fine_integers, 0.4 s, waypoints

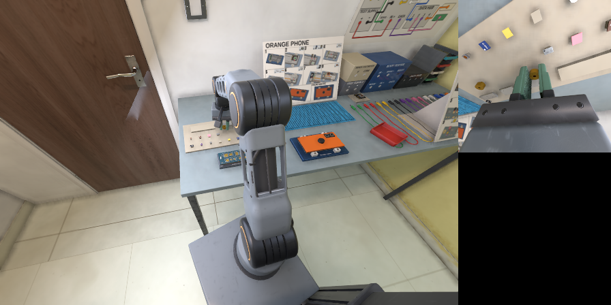R 527 -113 38, 0 0 -100, 47 88 0, 17. Base. Head -27 51. Camera 8 131 545, 56 -29 -77, -46 -89 0
52720,-11317,3841,7533,30464,32,1672,0,0,0,-4778,8815

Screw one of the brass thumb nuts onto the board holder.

43153,-5684,5341,5675,30899,55,1088,3,0,-3,-4758,8795
